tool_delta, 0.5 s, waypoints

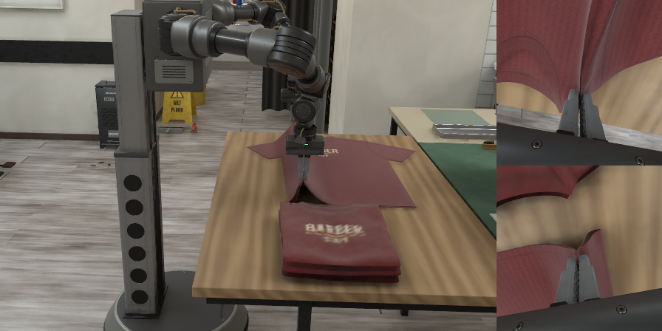R 175 605 1528, 1 100 0, -100 1 3, 3. L 197 606 2155, 0 100 -1, -100 0 3, 5. Base. Camera 695, 1 35 94, 100 -2 0

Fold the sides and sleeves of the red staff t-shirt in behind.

R500461437499500501497 L501461436499498501495 B500500500
